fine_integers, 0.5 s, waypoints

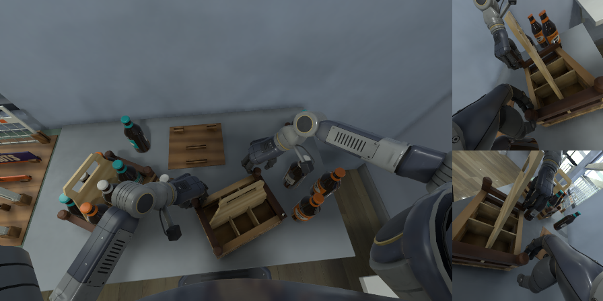R 401 -147 109, 2 -2 -100, -2 100 -2, 39, tips 15 20 125, 24 75 126, 6 74 126, -10 40 66, -21 39 60. L 308 66 111, 0 0 -100, -53 85 0, 19, tips 14 -28 125, 24 -62 126, 6 -63 125, -10 -43 56, -22 -42 51. Base. Head -6 60. Camera 100 -8 773, 49 -5 -87, -10 -99 0
40064,-14689,10861,-368,31243,-363,3897,1501,2042,12468,2359,7502,12550,594,7376,12557,-974,4015,6647,-2106,3932,5966,30759,6561,11124,8591,-30188,30,1949,1421,-2806,12458,2448,-6247,12564,627,-6262,12489,-1025,-4260,5592,-2174,-4151,5114,0,0,0,-1003,10496

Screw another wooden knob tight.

39997,-14595,10881,-14185,27775,-101,3773,1516,2050,12416,2359,7111,12536,594,7393,12514,-985,4026,6575,-2148,3931,5937,30760,6615,11255,8499,-30241,44,422,1744,-4301,12044,2210,-5028,12176,530,-5718,12302,-1058,-4204,5603,-2108,-4071,5202,10,-3,0,-1016,10489
